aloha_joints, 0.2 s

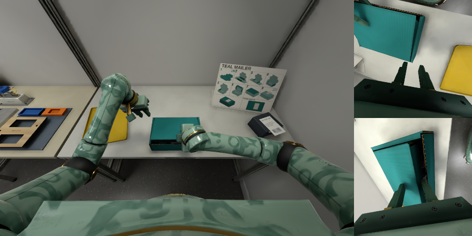R joints 44 25 -79 115 47 -101 20, 397 -29 967, 51 16 -84, -85 -3 -52, 43. L joints 32 13 -20 104 85 -140 84, 480 156 1038, 21 -21 -95, 3 98 -21, 30. Torso joints 463. Base. Head 0 52. Camera 105 0 1493, 61 0 -79, 0 -100 0
[0.555, 0.234, -0.349, 1.812, 1.492, -2.446, 1.467, 0.27, 0.774, 0.433, -1.387, 2.014, 0.829, -1.758, 0.357, 0.39, 0.463, 0.000, 0.000, 0.000, -0.004, 0.912]

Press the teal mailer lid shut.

[0.557, 0.234, -0.352, 1.810, 1.490, -2.446, 1.466, 0.27, 0.775, 0.434, -1.386, 2.012, 0.835, -1.757, 0.355, 0.38, 0.463, 0.000, 0.000, 0.000, -0.001, 0.912]
